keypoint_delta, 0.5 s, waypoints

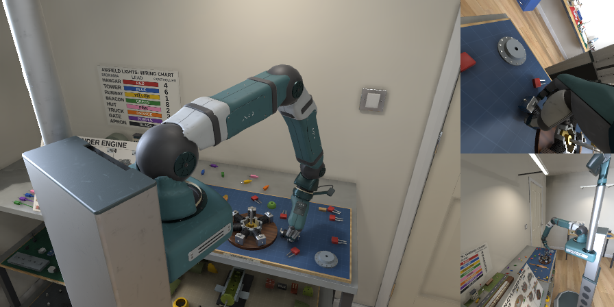R 197 761 871, -16 95 28, -34 22 -92, 19, tips 15 23 125, 15 70 126, 6 43 74. Base. Camera 794, 0 47 89, 100 1 0

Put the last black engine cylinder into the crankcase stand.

R500500500497502492503498508t500506500i500494500m500500500 B500500500
